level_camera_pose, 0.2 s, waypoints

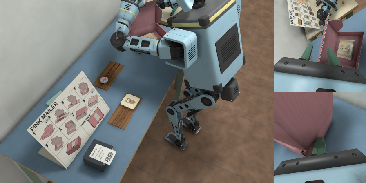R 90 1177 1650, -46 41 -79, -86 0 51, 0. L 21 926 1552, 15 70 70, 39 61 -69, 48. Base. Camera 2041, 0 77 64, 100 0 0
R523794662454541421414500551000 L505731638515570570539561431048 B500500500

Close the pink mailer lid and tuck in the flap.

R523794663454540421414500551000 L508724643510582557543548424048
